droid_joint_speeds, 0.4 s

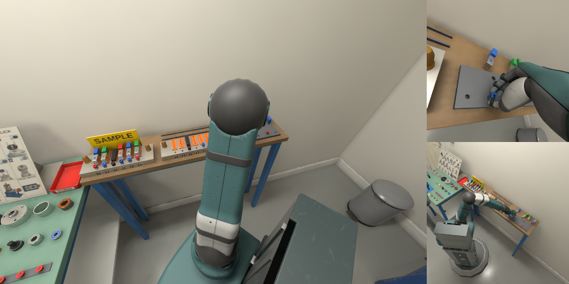R joints 70 13 119 11 0, 251 -481 34, 0 0 -100, 34 -94 0, 10, tips 15 33 125, 24 58 126, 6 57 126. Torso joints 544. Base. Head -53 44. Camera -11 107 600, 43 -57 -69, -80 -60 0

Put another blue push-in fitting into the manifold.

[0.00, 0.00, 0.00, 0.00, 0.00, 1.00, 0.000, 0.023, -0.007, 0.001, -0.014, -0.004, 0.000, 0.001, -0.004, 0.000, 0.000, 0.000, 0.000, 0.00, 0.00]
